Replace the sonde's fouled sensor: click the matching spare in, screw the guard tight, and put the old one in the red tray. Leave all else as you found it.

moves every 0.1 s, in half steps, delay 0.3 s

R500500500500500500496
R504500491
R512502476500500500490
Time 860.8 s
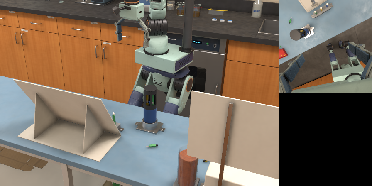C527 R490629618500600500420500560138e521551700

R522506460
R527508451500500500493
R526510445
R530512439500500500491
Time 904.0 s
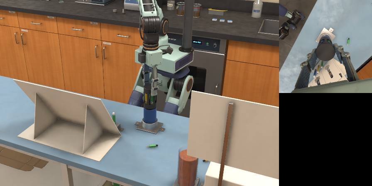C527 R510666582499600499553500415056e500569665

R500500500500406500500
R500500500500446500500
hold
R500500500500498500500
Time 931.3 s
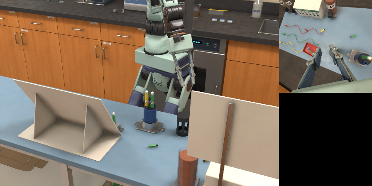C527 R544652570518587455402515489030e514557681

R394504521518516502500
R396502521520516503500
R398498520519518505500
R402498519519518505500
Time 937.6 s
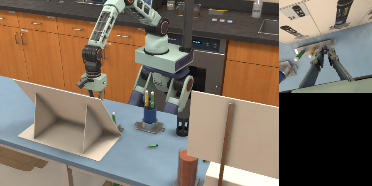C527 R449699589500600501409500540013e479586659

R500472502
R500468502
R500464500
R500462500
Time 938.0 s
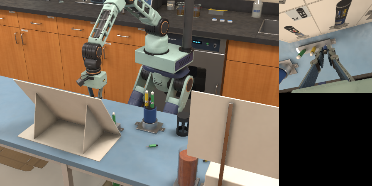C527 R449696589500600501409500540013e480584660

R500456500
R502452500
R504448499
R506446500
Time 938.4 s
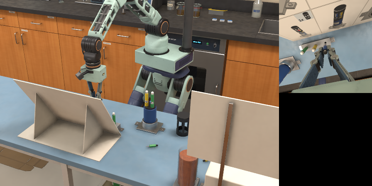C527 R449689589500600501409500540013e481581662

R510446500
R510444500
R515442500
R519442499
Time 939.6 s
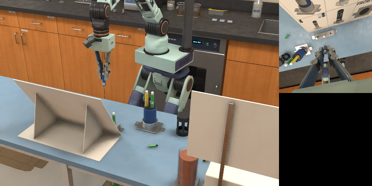C527 R461653589500600501409500541013e492569670

R569492497
R567498496
R567500496
R566500498
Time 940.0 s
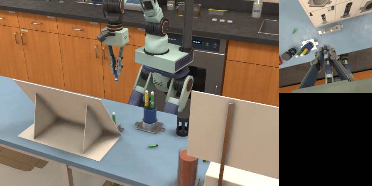C527 R475647588500600501409500541013e498565672

R565500498
R563500495
R559502494
R559504494
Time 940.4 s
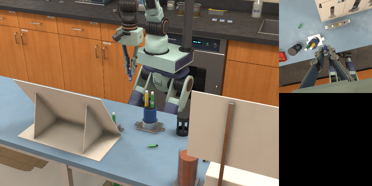C527 R490647587500600501409500540013e504563673

R552514497
R544526499
R531536500
R518542501e494504492
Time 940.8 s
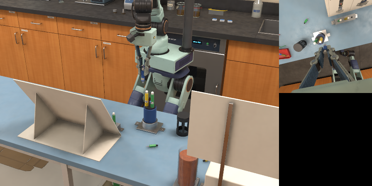C527 R502647586500600501409500540013e508562673

R508544500
R500540498
R500538500
R500532500
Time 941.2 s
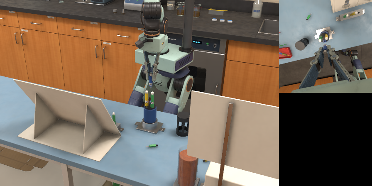C527 R511655586500600501409500540013e509563671

R500528500
R500522500
R500518500
R501514502
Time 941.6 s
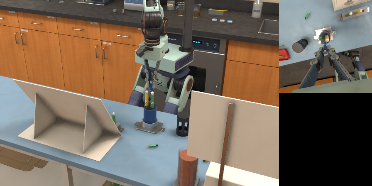C527 R511663586500600501409500540013e508564669

hold
hold
hold
R500500498
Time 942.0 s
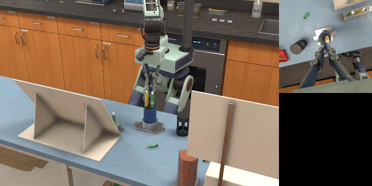C527 R511667586500600501409500541013e508565668

R500502498
R500504500
R500504500
R500504500
R500506500
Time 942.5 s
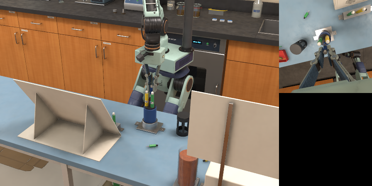C527 R511668586500600501409500540013e508565668

R500506500
R500504498
R502504499
R502506500
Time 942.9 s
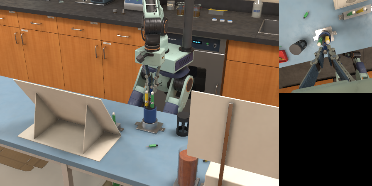C527 R511669586500600501409500540013e508566667

R500506502
R500506500
R500506500
R500506500
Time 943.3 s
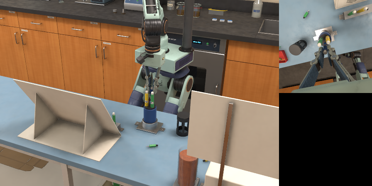C527 R512670586500600501409500540013e508566667

R500506498
R500506498
R502506499
R502506500
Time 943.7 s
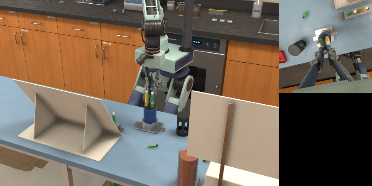C527 R511671586500600501409500540013e508566666

R502506500
R500504498
R500506498
hold
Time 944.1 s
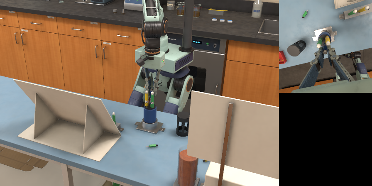C527 R512672586500600501409500540013e508567666

R500500498
hold
hold
hold
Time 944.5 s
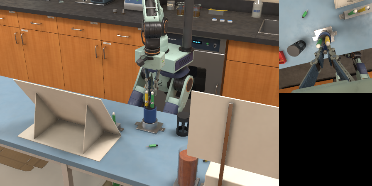C527 R511673586500600501409500540013e508567666

hold
hold
R502498499
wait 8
R502498499498500500515
hold
hold
hold
hold
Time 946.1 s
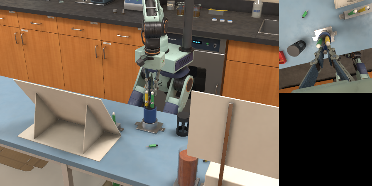C527 R512673586500600501409500540016e508566666

hold
R500494500
R500488500
R500482500
R498480500
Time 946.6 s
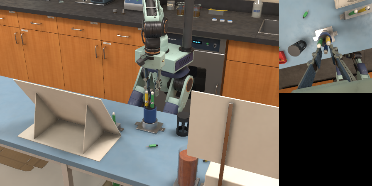C527 R512672586500600500409500541028e508566666

R498476500
R500472502
R500470502
R500466500
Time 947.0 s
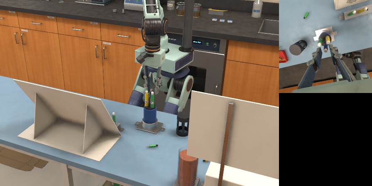C527 R512669586500600500409500541028e508565667

R504462499502498500500
R513462497502494500504
R523466489500482500500
R531472483500470500509
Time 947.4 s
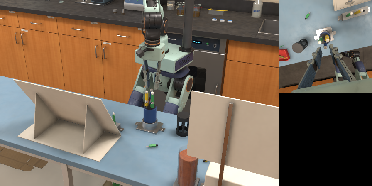C527 R511662586500600500409500540028e508564670

R537484483500466500500
R544494480500464500515
R545498478500464500500
R547502479500464500514
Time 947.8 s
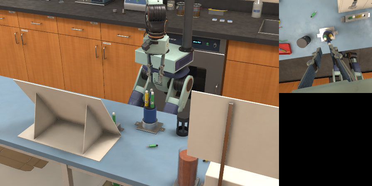C527 R516655584500600501404500528028e510564669

R547504479500464500500
R549506477500464500505
R547510477500464500500
R545516478500464500506
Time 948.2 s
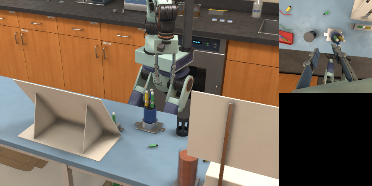C527 R526654579500600501400500501048e512567665

R542522480500464500500
R538528481498464500506
R531536483499464498500
R526540488500464498506
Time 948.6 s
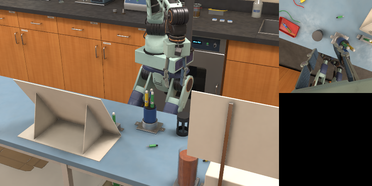C527 R536656575499600501404500473059e514572658

R519542490500466500500
R514542493498464500506
R509540496498464500500
R505540497500464500500
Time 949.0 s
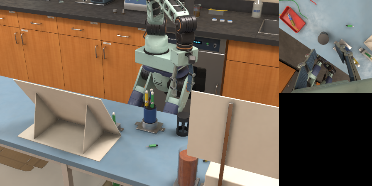C527 R543663571500600501415501448070e516577652

R504538499500466500500
R502536499498466500500
R500532498500464500500
R500530500500464500503
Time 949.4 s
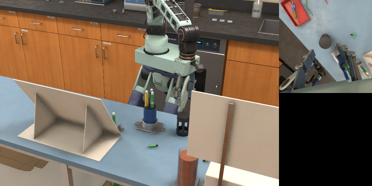C527 R546673570499600501432500426076e515581649

R500526500500464500500
R498522501500466500500
R498518500500478500500
R502512500
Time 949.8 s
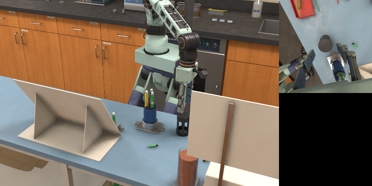C527 R546680570499600501455500411078e513584647

R502506500
R500502500500500500500
hold
R500500500
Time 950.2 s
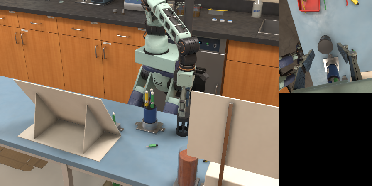C527 R546684570499600501471500404079e512586645

R500502500500500500496
R500514500
R500526500500500500492
R500534500
R500538500e492516490
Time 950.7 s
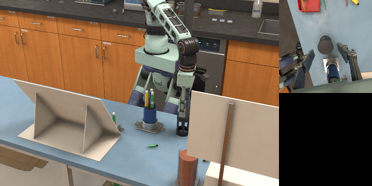C527 R546684570499600501471500404079e512586645

R500536500500500500497
R500530500
R502516500
hold
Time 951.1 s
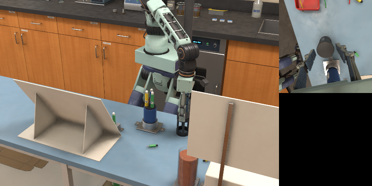C527 R546691570499600501471500404071e512589643

R500500500
hold
R500500500498500500481
hold
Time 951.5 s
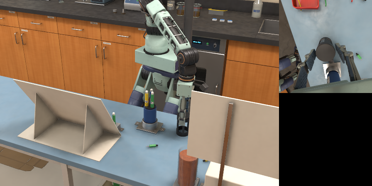C527 R546695570499600501471500404068e512590642

R500500500500500500500
hold
hold
hold
hold
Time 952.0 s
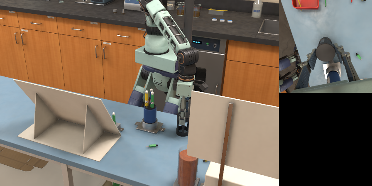C527 R546695570499600500471500404057e511590642

R500500500500500500490
hold
hold
hold
hold
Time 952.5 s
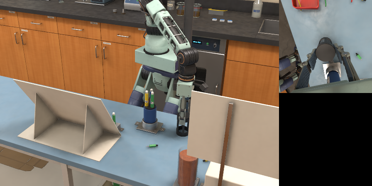C527 R546695570499600500471500404056e511590642

R500494500
R500486500
R500478500
R500472500
R498466500
R498460500
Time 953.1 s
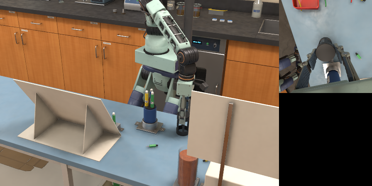C527 R546694570499600500471500404056e511589643

R500454500
R500450500
R500444502
R500440502
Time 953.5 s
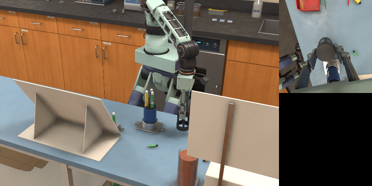C527 R546687570499600500471500404056e511586645

R500438500
R502436500
R502434500
R500432502
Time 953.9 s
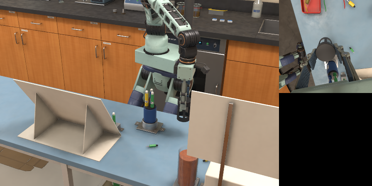C527 R546675570499600500471500404056e512582648

R498432501
R496432501
R487430501
R478432505
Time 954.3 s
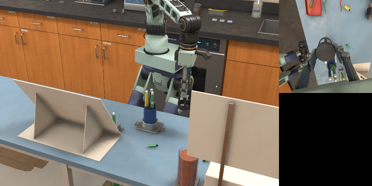C527 R546660570499600500471500404056e513579651

R467438510
R455450515
R444464519
R439476522
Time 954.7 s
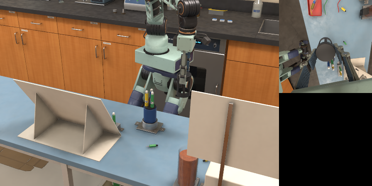C527 R543645571499600500471500404056e514576654

R437488521
R437494521e466486527
R441500522
R443502521
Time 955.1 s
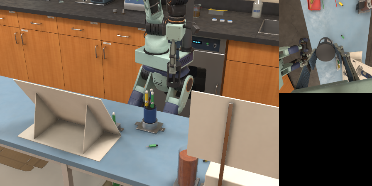C527 R532636575499600500471500404056e509571660

R448506518
R453510515
R465520510
R476528506
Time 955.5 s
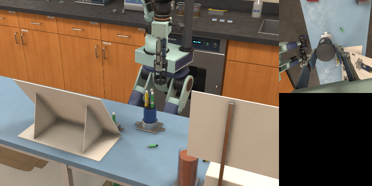C527 R519636579499600500471500404056e503568666

R484530504
R493528502
R498522501
R500516502
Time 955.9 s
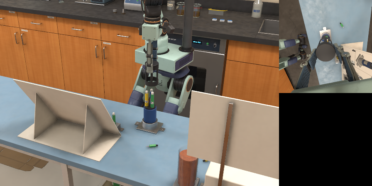C527 R511640582499600500471500404056e499567669

R500508502
hold
hold
hold
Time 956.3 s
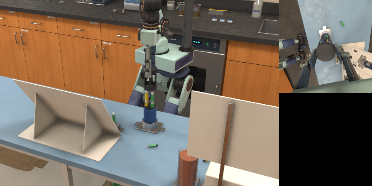C527 R510645582499600500471500404056e498567669

R500502498
R500506498
R500508498
R500510500
R500510500
R500510500
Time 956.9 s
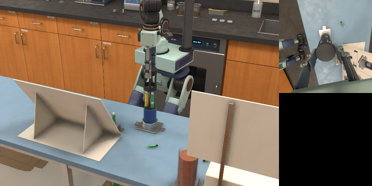C527 R510646582499600500471500404056e498567669

R500510500
R500512500
R500512500
R500512500
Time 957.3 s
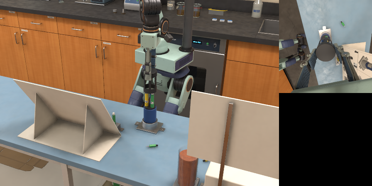C527 R510648582499600500471500404056e498567668

R500512500
R500512500
R502510500
R502510500
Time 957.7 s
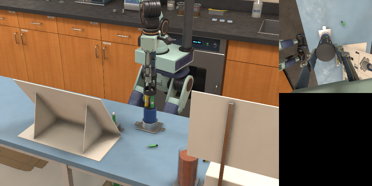C527 R510651582499600500471500404056e498568668

R500512500
R500512500
R500510500
R500510500
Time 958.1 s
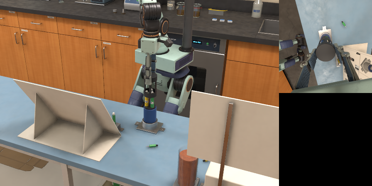C527 R510653582499600500471500404056e498568668

R500510500
R500510500
R500510500
R500512498
